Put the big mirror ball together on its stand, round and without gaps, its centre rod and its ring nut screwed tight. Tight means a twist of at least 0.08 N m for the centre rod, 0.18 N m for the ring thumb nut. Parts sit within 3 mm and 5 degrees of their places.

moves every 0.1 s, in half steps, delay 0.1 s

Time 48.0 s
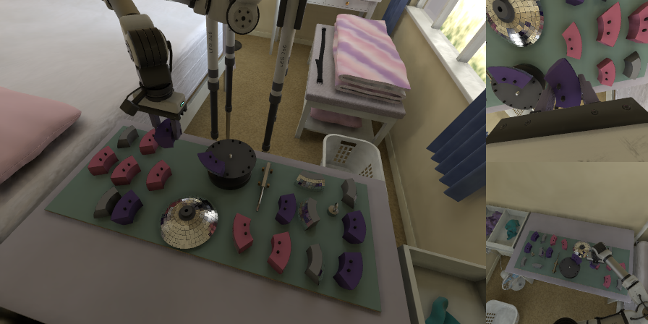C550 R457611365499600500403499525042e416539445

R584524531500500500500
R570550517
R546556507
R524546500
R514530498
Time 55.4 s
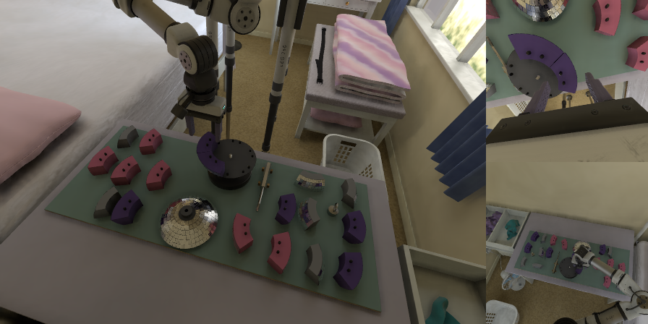C550 R478615368500600500403500526068e420538434

R427490437500498500500
R420494432
R422500432498498500497
R423514430498498500500
R425526427
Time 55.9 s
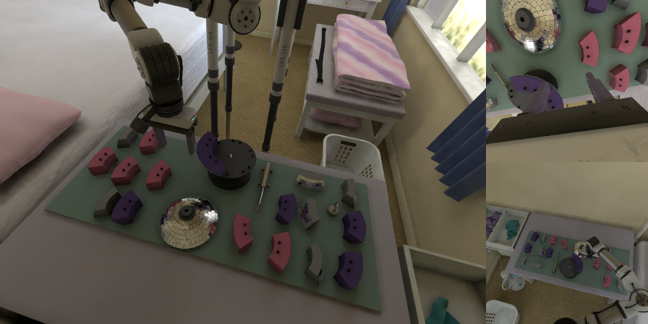C550 R461614352500600501403500525071e420541432

R425534429500498500497
R426532431
R426532433498500500497
R426532433498500502500
R431542439
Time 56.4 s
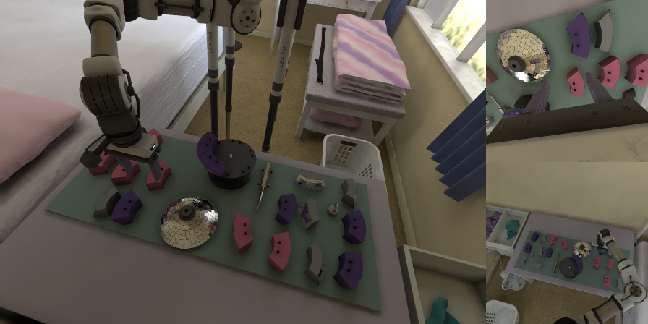C550 R442621335501600501403501524068e422549422

R440550447498498500497
R463550470
R484544488
R498536498498500502507
R500528500
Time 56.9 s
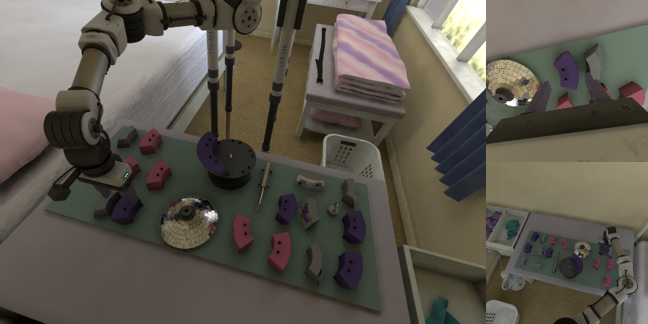C550 R430632325501600500403501523065e426558414

hold
hold
R500500500
hold
hold
hold
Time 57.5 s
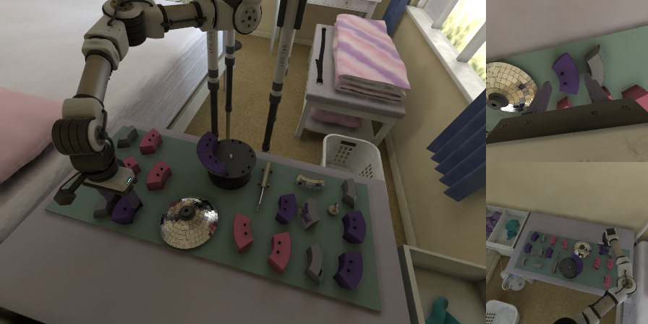C550 R430636325500600500403500523062e426560414

hold
R502512500
R502524498
R502532498
R501530496500500500503
R500528500
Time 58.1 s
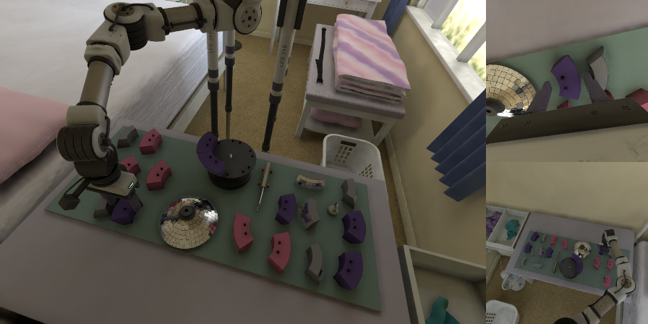C550 R430640324500600500403500523062e427562413

R500526502500500500497
R496522503
R496518501500500502497
R496514501
R500510500500500500497
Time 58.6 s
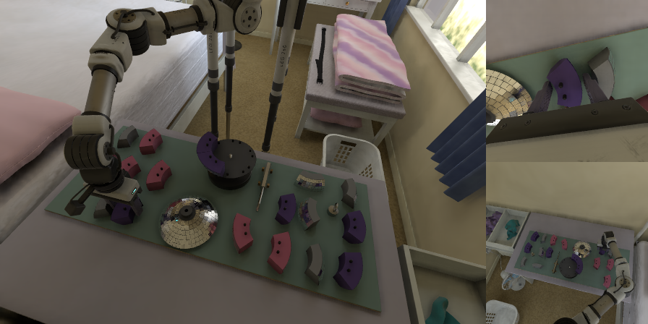C550 R429646325500600500403500523059e427565412

R500506500
R500502500500500500497
hold
hold
R500500500500500500497
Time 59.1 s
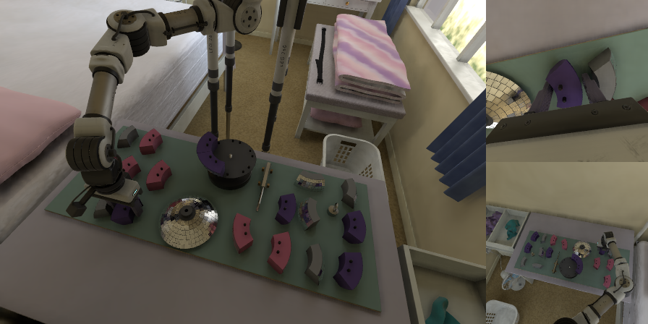C550 R429647325500600500403500523056e427566412

hold
R500500500500500500497
R500500500500500500497
hold
hold
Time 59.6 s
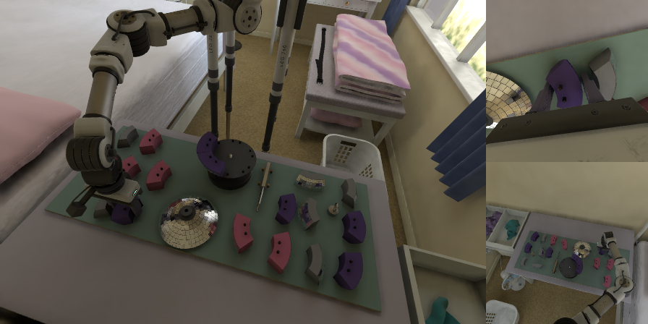C550 R429647325500600500403500523056e427566412

R500500500500500500497
hold
R500500500500500500497
R500500500500500500497
hold
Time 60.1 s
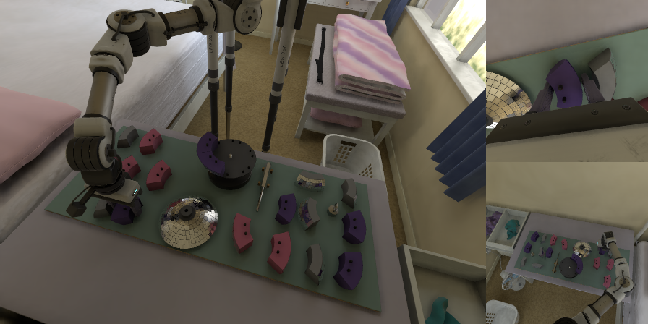C550 R429647325500600500403500523053e427566412

hold
R500500500500500500497
R500500500500500500497
hold
hold
R500500500500500500497
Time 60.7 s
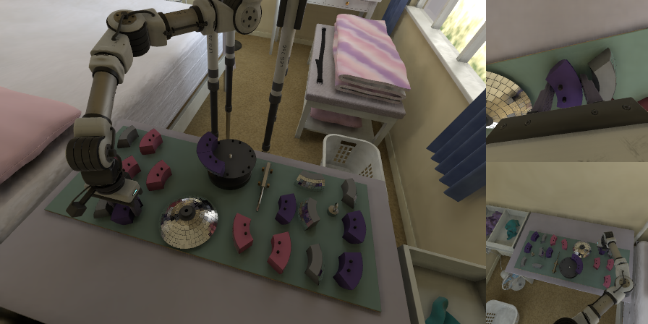C550 R429647325500600500403500523046e427566412

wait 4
R500500500500500500497
hold
R500500500500500500497
hold
hold
hold
R502492500
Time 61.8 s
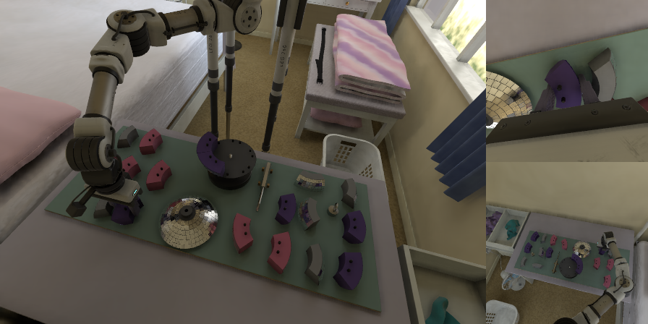C550 R429647325500600500403500523042e427566412

R502484500
R502466498
R502450500
R507430507500504500500
R516422522500508500500
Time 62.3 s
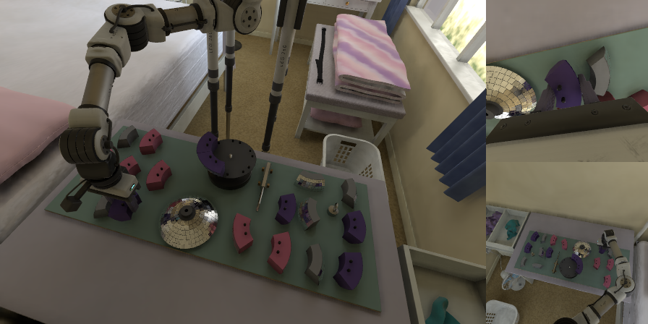C550 R430639324500600500403500523042e427563413

R530428536500516500500
R544440547500524500500
R554448558502528498500
R557448561502528498500
R557448563502528500500e485460545
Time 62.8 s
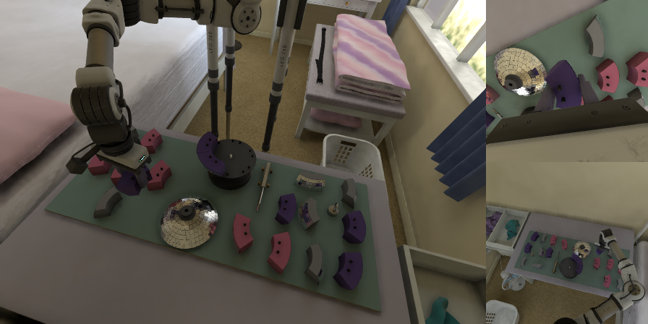C550 R440623335500600500408500540042e422551422

R559448561500530500500
R561454563500530498500
R562462567502530498500
R564474568502530500500
R566484566500532500500
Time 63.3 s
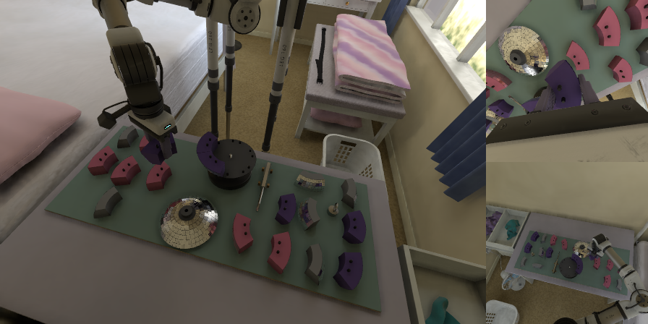C550 R455612351500600500422500562042e420540433

R566494566500534498500
R564498568502534498500e498482527
R564500570502532498500e491508522
R564500570502532500500e491512520
R566500570500532500500e496498515
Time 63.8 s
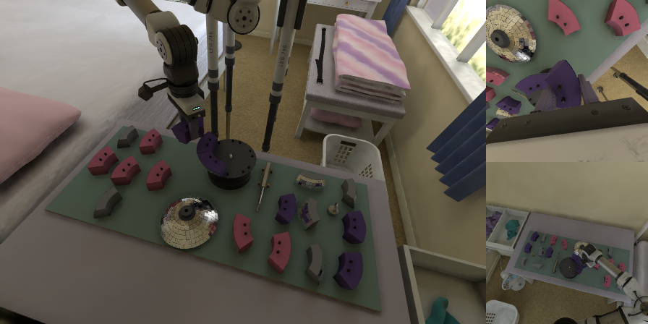C550 R471610369500600500442500582042e419535440

R567500572500534500500e502488512
R565500572500534500500e495510505
R560506567502532500500e493520497
R550530544502524498500
R538554522502518498500
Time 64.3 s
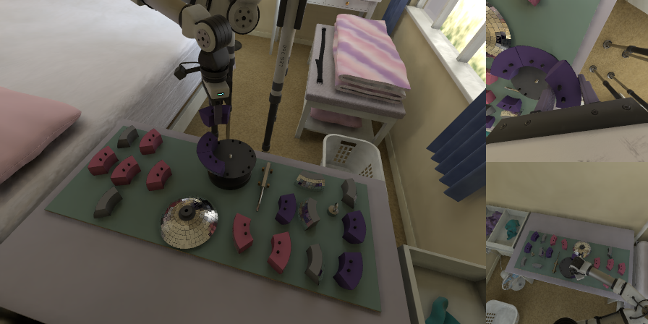C550 R487611386499600500467500595042e418536442

R523556504
R510544496
R505530491
R504522487
R505516483
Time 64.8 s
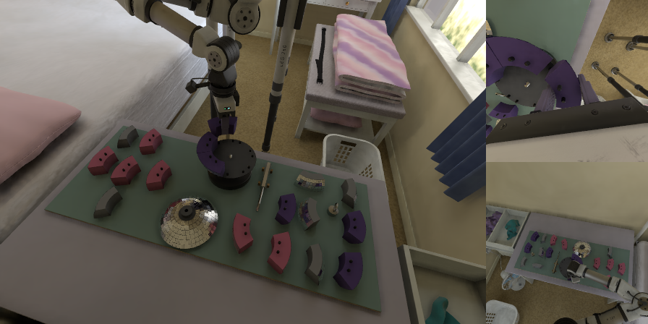C550 R491622386500600500473500596042e418541436

R505514483
R506508485
R504504489
R503502493
hold
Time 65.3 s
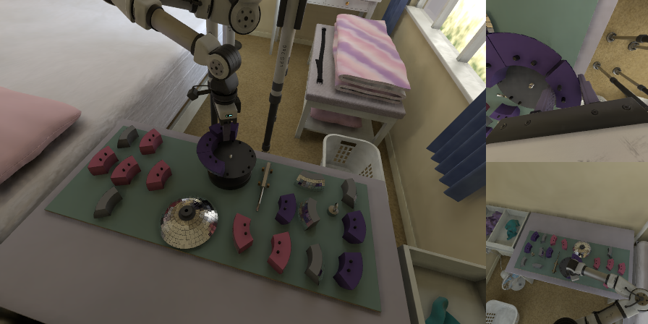C550 R492625383500600500473500596042e420543431

hold
hold
R500500500498500500500
R500500498
R499500496
R501500496
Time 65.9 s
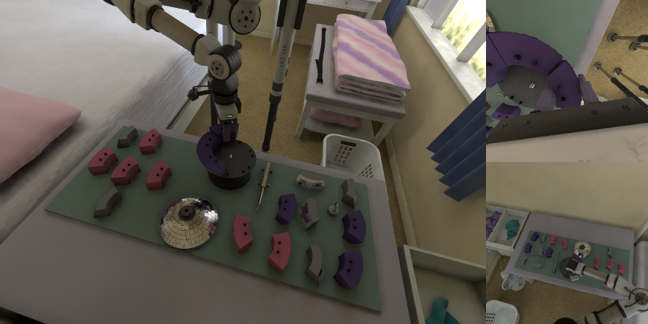C550 R492625382500600499473501596042e420543431

hold
R502502500
R500504500
R500506500
R500506500
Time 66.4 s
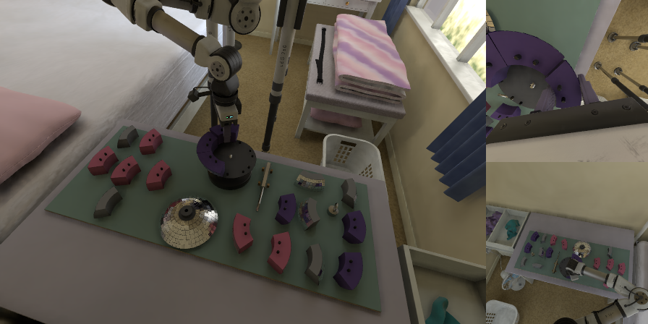C550 R493626382500600499473501596042e420543430

R502506500
R502506500
R500506500
R500506500
R500506498
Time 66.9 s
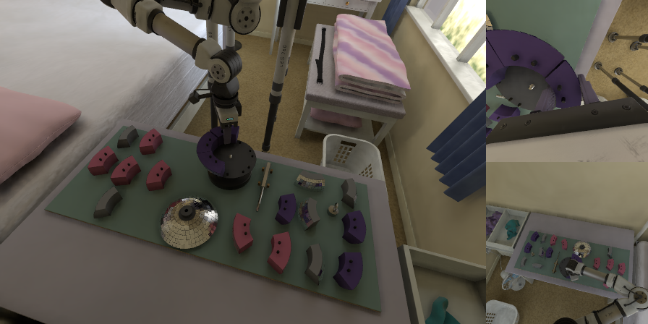C550 R493627382500600499473501596042e420544430

hold
R500504500
hold
R502504500
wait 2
R500500500
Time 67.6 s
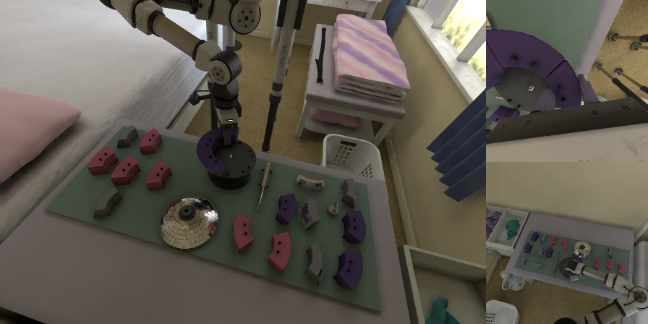C550 R493628382500600499473501596042e420544429

hold
hold
hold
hold
hold
R500500500500500500526
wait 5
R500498500
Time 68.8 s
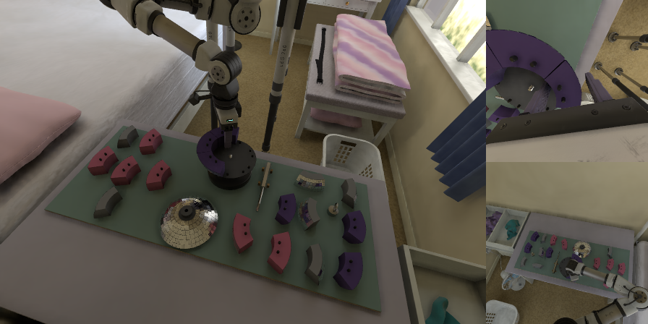C550 R493628382500600499473501596068e420544430

R500490500
R500480498
R500470498
R500464498
R498456500
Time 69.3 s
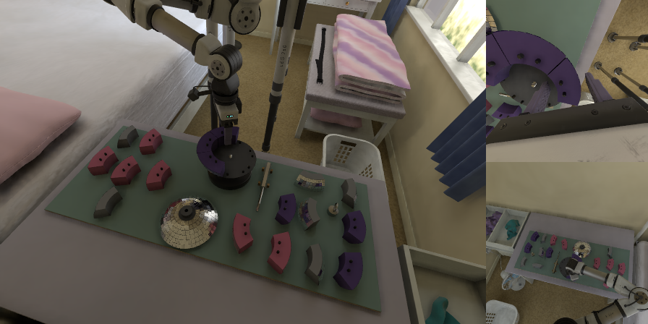C550 R493624381500600499473501596068e420542430

R498450500
R498442500
R500444500
R500452502
R501466504
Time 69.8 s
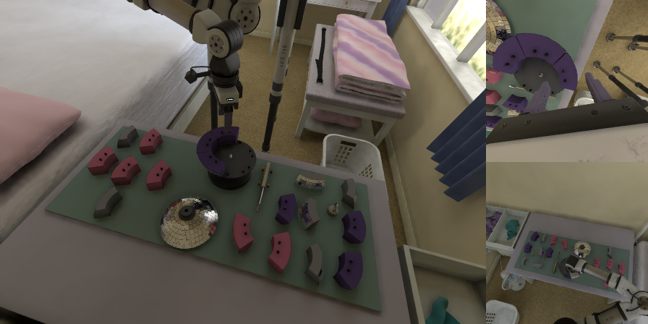C550 R492611382500600499473501596068e421536434

hold
R498496500
hold
hold
hold
B500504500
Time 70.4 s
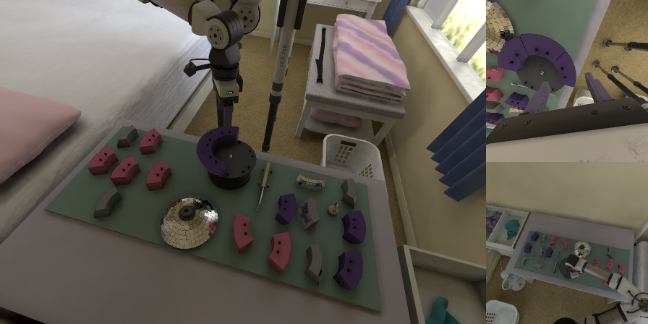C550 R492607382500600499473501596068e421534436

B500511500
R502500500 B500521500
B500530501
B500536501
B500538501
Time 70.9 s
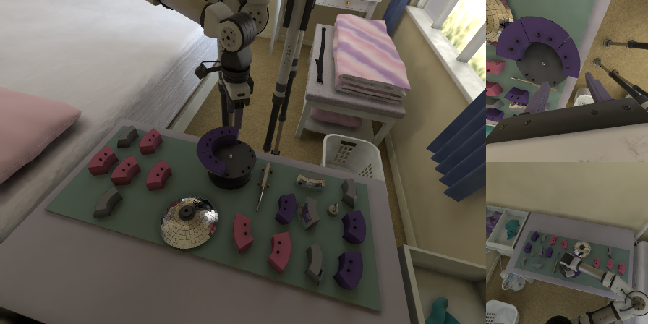C550 R501607380500600499473501596068e428534434

B500537500
B500534500
B500528500
B500520500
hold
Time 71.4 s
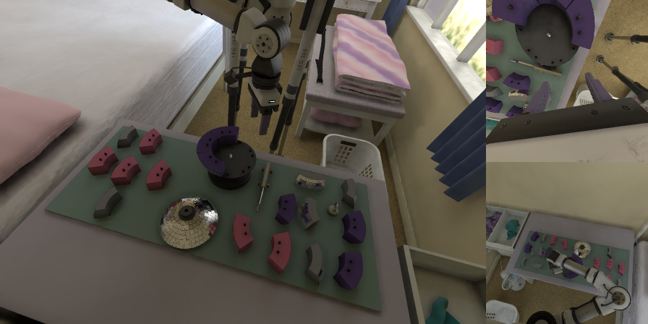C550 R518607375500600499473501596068e445534429

hold
hold
R504500489500492500503 B500501500
R512500476500482500497
R520500460500472500500
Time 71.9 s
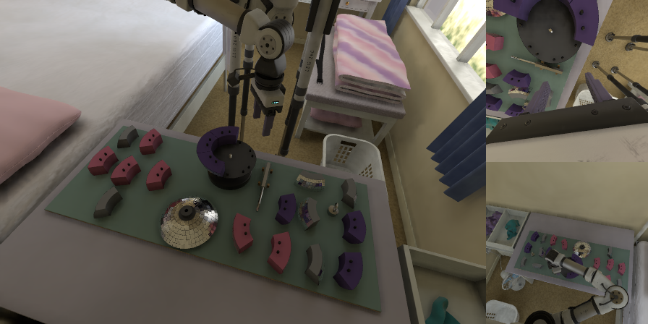C550 R520607374500600499469501595069e447534428

R520500452500468500497
R522500448500466500497
R524498447500464500500
R526498451500464500500
R525500455500464500500
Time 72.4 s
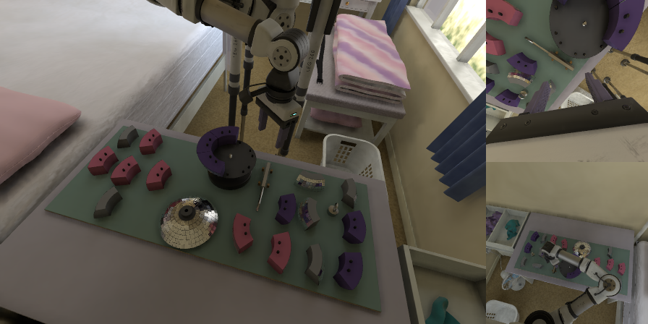C550 R525607361500600500443500582068e452537416

R523504456500464500500
R521506454500464500497
R522510448500466500500
R523516442500466500497
R526530439498464500500
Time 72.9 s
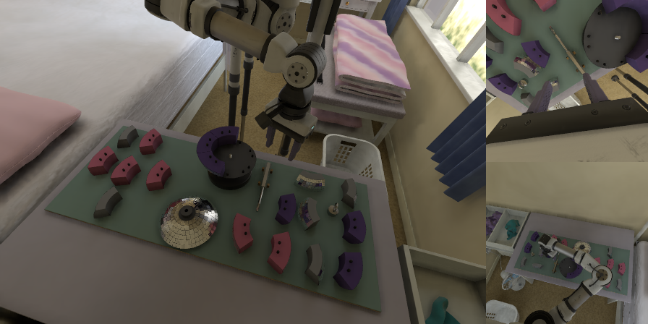C550 R531609349500600501421500561057e458540404

R528542439498464500497
R530548436498464500500
R528550435500466500500
R523558442500470500500
R519564452500476498500
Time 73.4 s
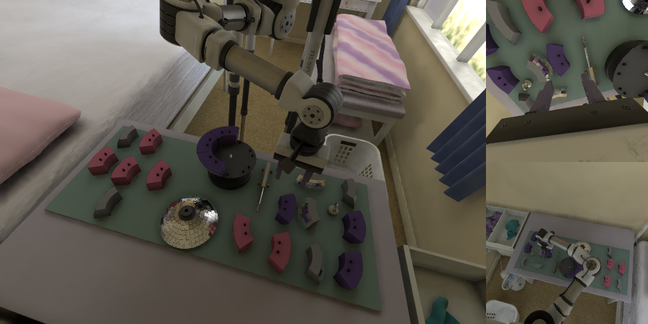C550 R538620333500600501406499534054e468548391

R512560472498486498500
R506550487498494500503
R502536498
R500526500
R500514500
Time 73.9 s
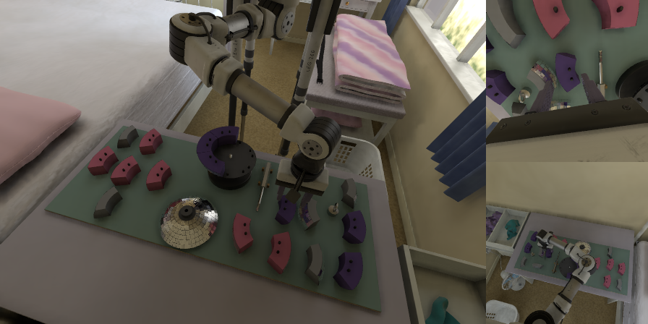C550 R540632328500600501403500525054e473556385

R500506500500500500497
hold
hold
hold
hold
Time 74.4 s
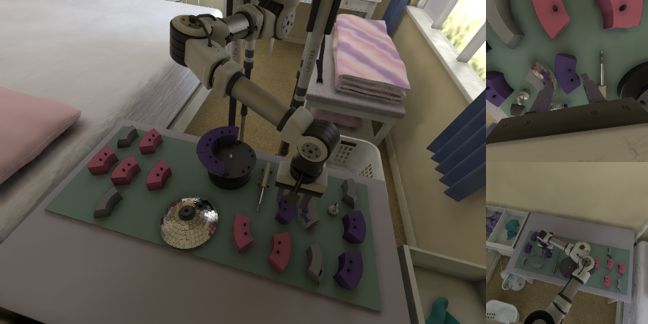C550 R540634328500600500403500525054e473557385

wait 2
R500506498
R500514498500502498503
R500518498
R498518498
R500518498
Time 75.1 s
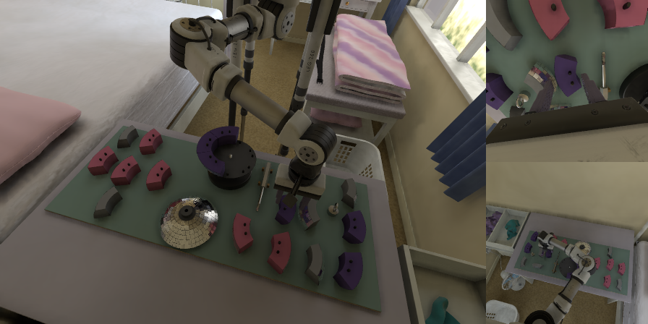C550 R540636328501600500403501526055e472559385

R500518500498500500497
R500518500
R500518500500500500500
R502518500
R502518500
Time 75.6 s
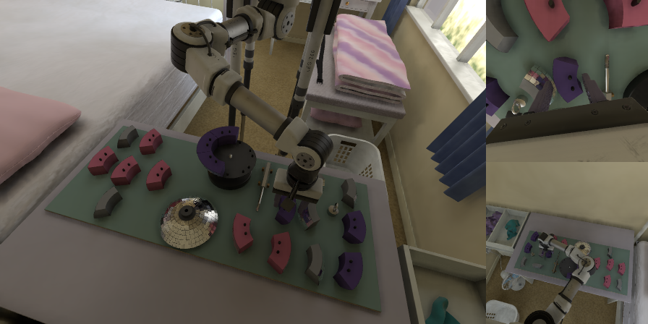C550 R540641328501600500403501526055e473561385

R500518500
R498516500
R500512500
hold
R500502500500500500503
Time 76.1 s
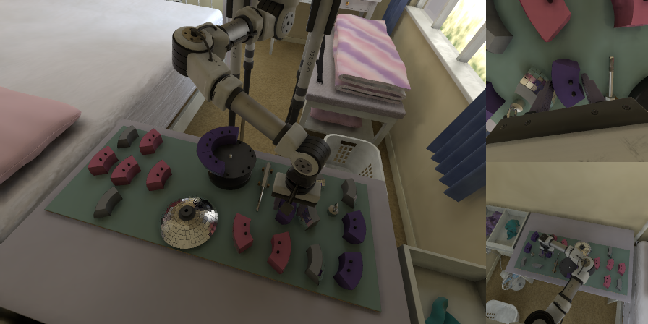C550 R540645328501600500403501526054e473563385

hold
R500500500500500500497
hold
hold
hold
R500500500500500500497
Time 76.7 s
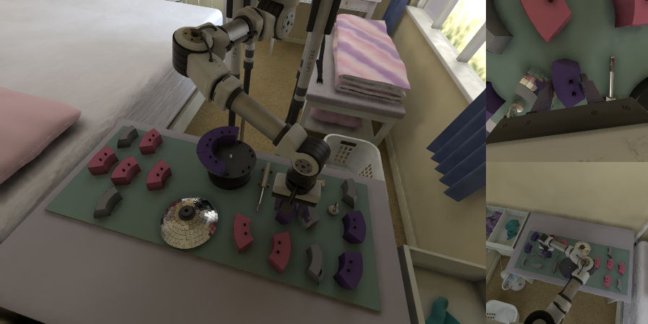C550 R540645328501600500403501526051e473563385

hold
R500500500500500500497
hold
R500500500500500500497
hold
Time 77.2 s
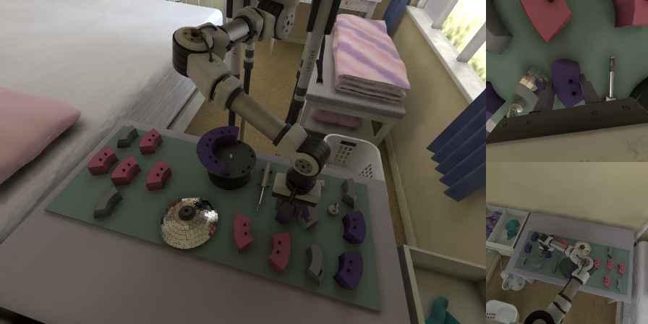C550 R540645328501600500403501526045e473563384

R500500500500500500497
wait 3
R500492500
R500480500e496496503
R500462500
R500446502
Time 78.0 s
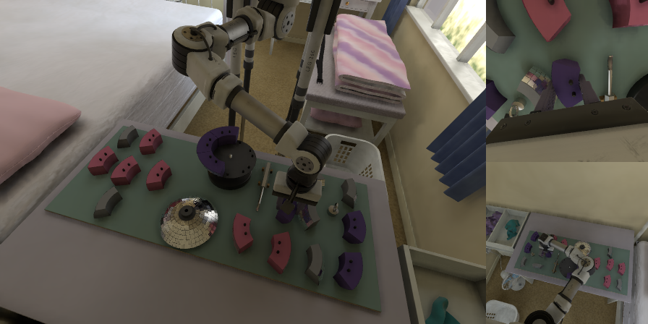C550 R540642328501600500403501526042e473562385

R501424508500496500500
R498406514500490500500
R490400528500482500500
R482406541500476500500
R478422552502470500500
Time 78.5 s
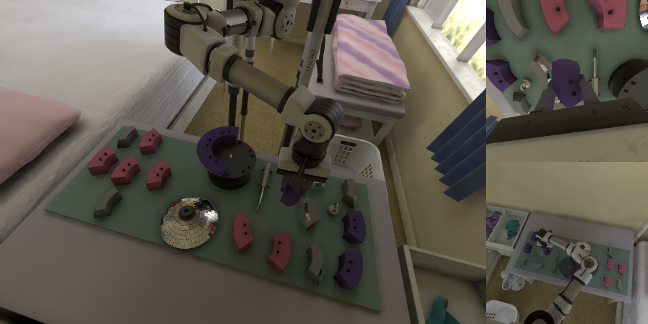C550 R539621332501600500402501518042e470552388

R476440561502466500500
R472464565500464500500
R469484568500462500500
R467494572502460502500
R466498577502460502500e456508556
